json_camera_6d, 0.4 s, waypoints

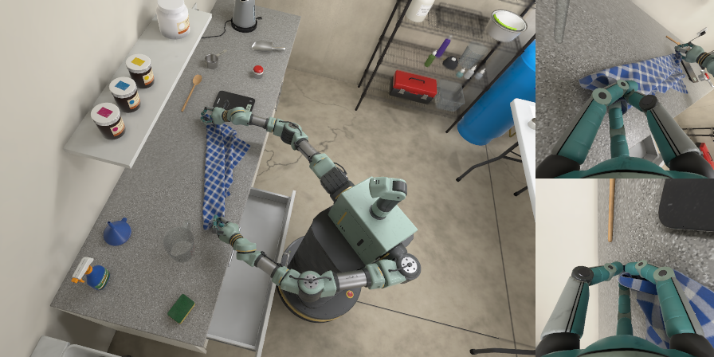R -345 -338 1781, -84 -10 53, 22 84 50, 7, tips 0 -11 145, 8 4 144, -12 6 145. L -225 182 1461, -59 -45 67, 13 -87 -48, 13, tips 0 -8 141, 4 15 143, 19 -8 138. Camera 2348, 10 -50 -86
{"right": {"position": [-0.345, -0.338, 1.781], "rotation": [0.496, -0.538, 0.681, 0.219, 0.837, 0.502], "gripper": 0.007, "thumb": [0.000, -0.011, 0.145], "index": [0.008, 0.004, 0.144], "middle": [-0.012, 0.006, 0.145]}, "left": {"position": [-0.225, 0.182, 1.461], "rotation": [-0.795, 0.196, -0.574, 0.130, -0.870, -0.476], "gripper": 0.013, "thumb": [0.000, -0.008, 0.141], "index": [0.004, 0.015, 0.143], "middle": [0.019, -0.008, 0.138]}}

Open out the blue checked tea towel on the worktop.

{"right": {"position": [-0.346, -0.338, 1.780], "rotation": [0.496, -0.538, 0.681, 0.219, 0.837, 0.502], "gripper": 0.049, "thumb": [0.000, -0.032, 0.147], "index": [0.028, 0.016, 0.147], "middle": [-0.028, 0.016, 0.147]}, "left": {"position": [-0.225, 0.182, 1.461], "rotation": [-0.795, 0.196, -0.574, 0.129, -0.870, -0.476], "gripper": 0.046, "thumb": [0.000, -0.023, 0.128], "index": [-0.031, 0.017, 0.115], "middle": [0.030, 0.017, 0.117]}}
